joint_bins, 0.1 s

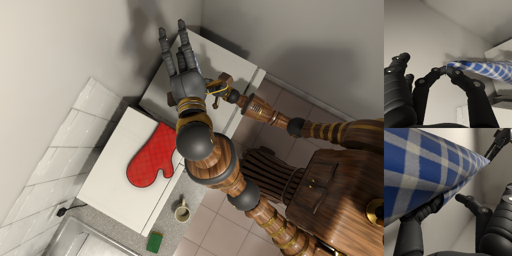R joints 20 -1 69 -16 51 16, 712 -177 398, 64 20 74, -73 -13 67, 27, tips 0 -23 144, 23 102 130, 0 22 147, -23 103 129. L joints 95 -15 52 38 -87 0, 736 -92 830, 51 -76 -40, -50 12 -86, 0, tips 0 4 144, 23 -77 145, 0 -6 148, -23 -78 145. Torso joints 928. Camera 616 99 1385, 4 -8 -100, -88 -48 0

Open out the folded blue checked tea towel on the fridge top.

128 128 128 128 128 128 45 128 132 128 128 128 128 128 124 128 128 128 128 128 128 128 128 128 128 0 128 128 128 128 128 128 128 128 128 128 128 128 128
